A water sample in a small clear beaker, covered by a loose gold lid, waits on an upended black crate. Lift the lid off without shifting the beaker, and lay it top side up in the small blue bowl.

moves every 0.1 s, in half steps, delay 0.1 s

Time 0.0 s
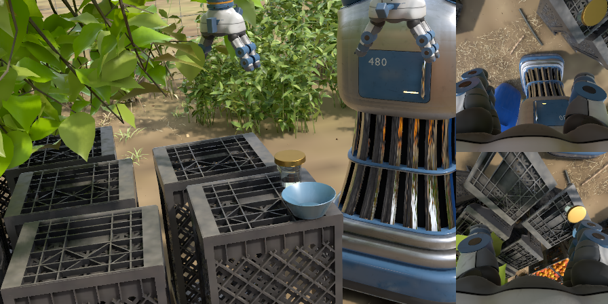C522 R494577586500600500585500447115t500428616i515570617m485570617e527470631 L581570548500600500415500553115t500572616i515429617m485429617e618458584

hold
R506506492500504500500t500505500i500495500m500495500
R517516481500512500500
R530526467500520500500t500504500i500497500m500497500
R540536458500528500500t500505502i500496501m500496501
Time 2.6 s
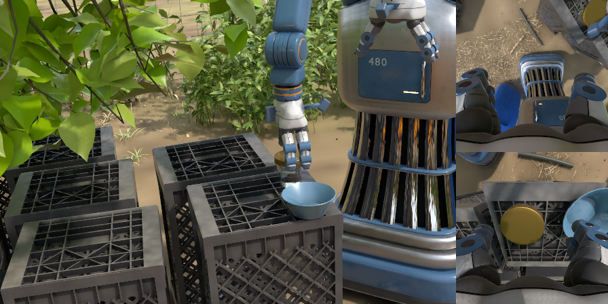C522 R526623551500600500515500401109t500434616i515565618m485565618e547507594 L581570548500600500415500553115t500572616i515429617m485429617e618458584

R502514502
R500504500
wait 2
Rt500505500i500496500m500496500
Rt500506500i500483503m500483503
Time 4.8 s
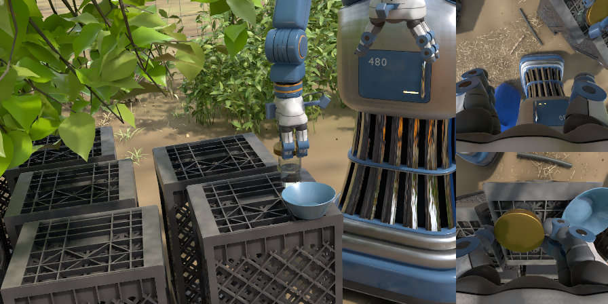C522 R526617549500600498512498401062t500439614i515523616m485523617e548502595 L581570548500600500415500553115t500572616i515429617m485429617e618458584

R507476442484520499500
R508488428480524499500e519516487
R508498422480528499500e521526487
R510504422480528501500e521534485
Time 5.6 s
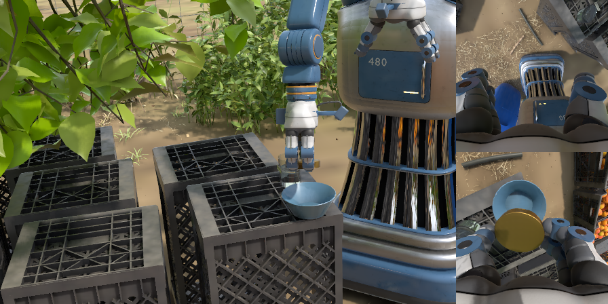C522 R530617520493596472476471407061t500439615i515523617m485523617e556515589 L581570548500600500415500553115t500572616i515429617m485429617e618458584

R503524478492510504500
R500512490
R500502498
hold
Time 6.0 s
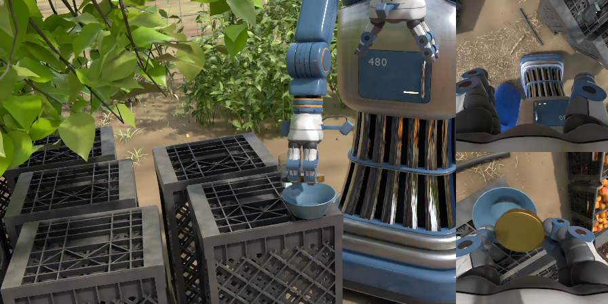C522 R530621517490595469473467410061t500439615i516523617m485523617e558519588 L581570548500600500415500553115t500572616i515429617m485429617e618458584

hold
R500512500
R500524500
R500528502
R500528502
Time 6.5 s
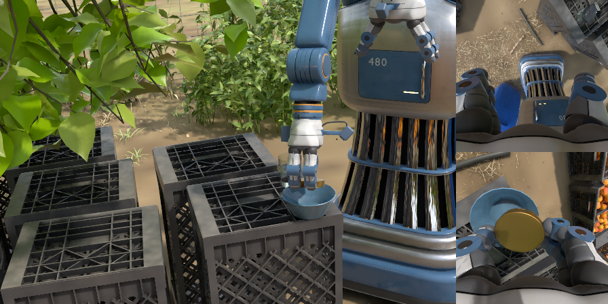C522 R530625517490595469473468409061t500439615i516523617m485523617e557523588 L581570548500600500415500553115t500572616i515429617m485429617e618458584

R502526500
R502524500
R500518500498500500500
R500514500
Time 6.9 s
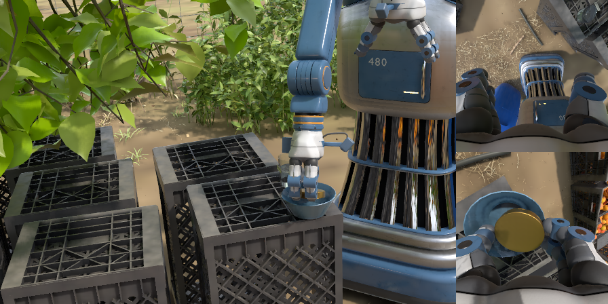C522 R530630517491595469473467410061t500439615i516523617m485523617e557529589 L581570548500600500415500553115t500572616i515429617m485429617e618458584

hold
hold
hold
Rt500494500i500509500m500510500
Rt500492499i500515503m500517503
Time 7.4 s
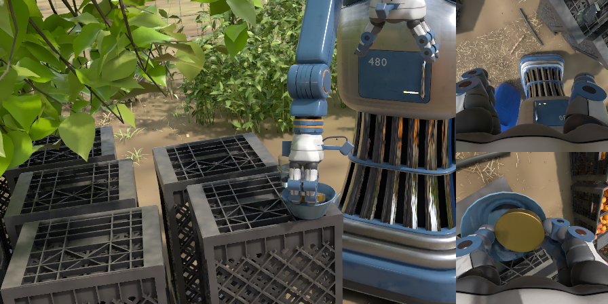C522 R530631517491594468473467410062t500439615i516523617m485524617e557530589 L581570548500600500415500553115t500572616i515429617m485429617e618458584

Rt500491499i500517504m500517504
R500500502t500492498i500517502m500517502
Rt500496499i500516501m500517501
Rt500501500i500514499m500514499
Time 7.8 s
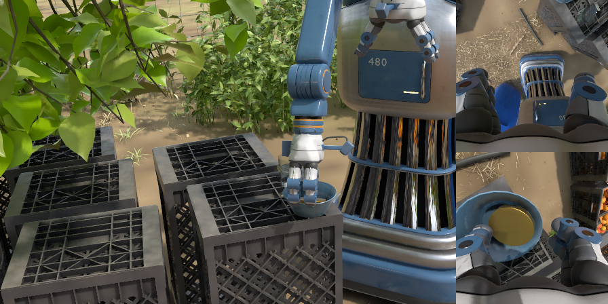C522 R530631517491594468473467410088t500431615i516540620m485541620e557530589 L581570548500600500415500553115t500572616i515429617m485429617e618458584

Rt500506500i500513498m500513498
Ri500512497m500511497
Rt500506499i500510497
Rt500506500
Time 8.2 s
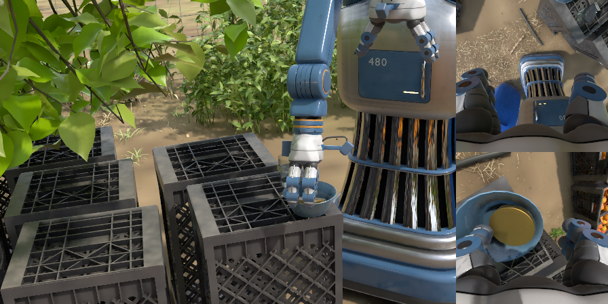C522 R530631517491594469473467410098t500435615i516555618m485556618e557530589 L581570548500600500415500553115t500572616i515429617m485429617e618458584

Rt500502501
Rt500499501
R500496500
R500484500502500500500t500496501
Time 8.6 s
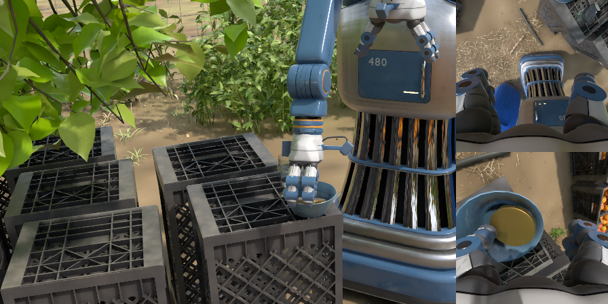C522 R530631517491594468473467410100t500437615i516560617m485559617e557529589 L581570548500600500415500553115t500572616i515429617m485429617e618458584

R500470500t500497500
R500450500502500500500t500500501
R502436502504500498500t500502500
R504424508506500496500m500501500
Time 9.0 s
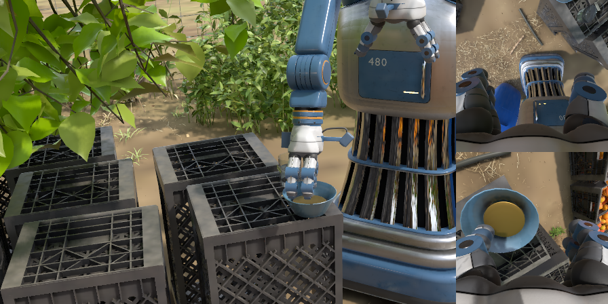C522 R530623517491595470473469409102t500435616i516560617m485559617e558520588 L581570548500600500415500553115t500572616i515429617m485429617e618458584

R505422518510500497500i500500501
R511428529512500497500
R512438537514500497500
R510454535514500497500
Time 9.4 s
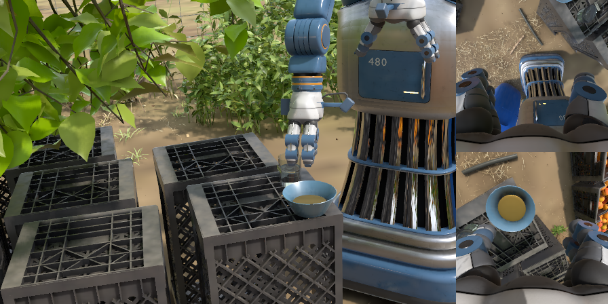C522 R532605523494597479472478407101t500437616i516560618m485560617e559504590 L581570548500600500415500553115t500572616i515429617m485429617e618458584

R509470524510500497500
R505484512506500498500
R502494504
hold
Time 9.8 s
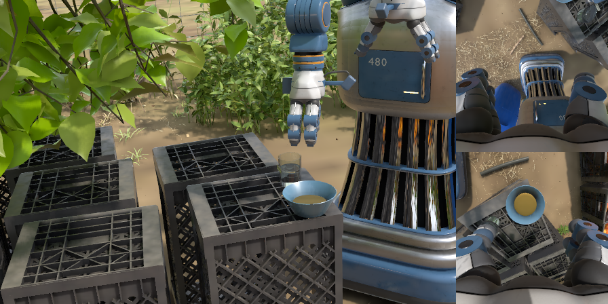C522 R533601526495598484471483406101t500437616i516560618m485560617e560500591 L581570548500600500415500553115t500572616i515429617m485429617e618458584

hold
hold
hold
hold
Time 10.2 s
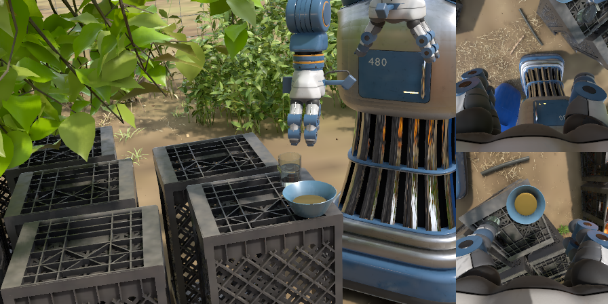C522 R533601526495599484471483406101t500437616i516560618m485560617e560500591 L581570548500600500415500553115t500572616i515429617m485429617e618458584

hold
hold
hold
hold
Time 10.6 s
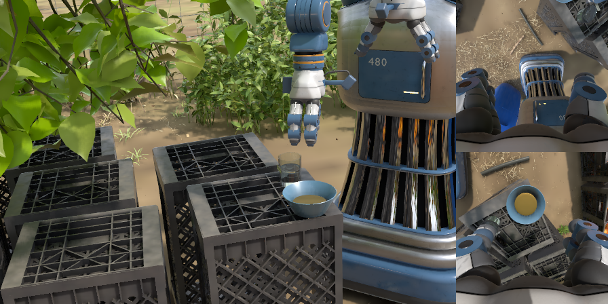C522 R533601526495599484471483406101t500437616i516560618m485560617e560500591 L581570548500600500415500553115t500572616i515429617m485429617e618458584

hold
hold
hold
hold
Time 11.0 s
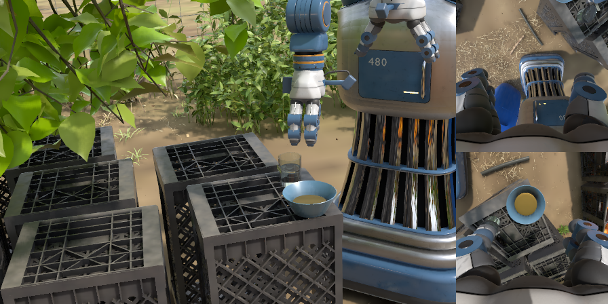C522 R533601526495599484471483406101t500437616i516560618m485560617e560500591 L581570548500600500415500553115t500572616i515429617m485429617e618458584

hold
hold
hold
hold
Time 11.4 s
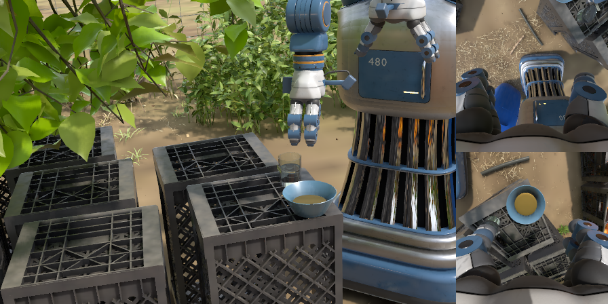C522 R533601526495599484471483406101t500437616i516560618m485560617e560500591 L581570548500600500415500553115t500572616i515429617m485429617e618458584

done
